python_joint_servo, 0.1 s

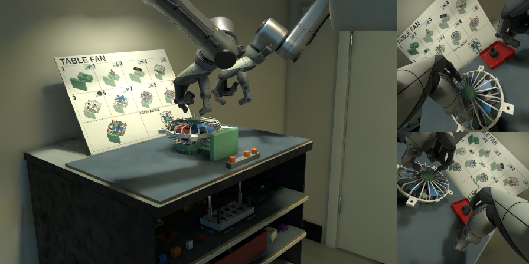R joints 80 57 -122 99 9 -13 93, 647 -196 113, 0 1 -100, 79 61 1, 22, tips 15 24 122, 17 78 123, 7 47 80, -11 44 71. L joints 85 24 -113 102 39 -69 127, 623 -27 117, 0 0 -100, -99 -13 0, 30, tips 14 -19 122, 17 -82 124, 7 -47 80, -11 -43 71. Torso joints 835. Camera -245 675 346, 75 -62 -25, -64 -77 -2
right.servo_j([1.395, 0.994, -2.124, 1.727, 0.150, -0.234, 1.621])
right.gripper.move(0.022)
right.move_thumb(0.015, 0.024, 0.122)
right.move_index(0.017, 0.078, 0.123)
right.move_middle(0.007, 0.047, 0.080)
right.move_ring(-0.011, 0.044, 0.071)
left.servo_j([1.484, 0.420, -1.968, 1.774, 0.674, -1.202, 2.211])
left.gripper.move(0.030)
left.move_thumb(0.014, -0.019, 0.122)
left.move_index(0.017, -0.082, 0.124)
left.move_middle(0.007, -0.047, 0.080)
left.move_ring(-0.011, -0.043, 0.071)
torso.move(0.835)

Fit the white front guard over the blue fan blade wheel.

right.gripper.move(0.023)
right.move_middle(0.007, 0.047, 0.079)
left.servo_j([1.474, 0.414, -1.971, 1.762, 0.666, -1.198, 2.210])
left.move_index(0.017, -0.082, 0.123)
left.move_middle(0.006, -0.047, 0.080)
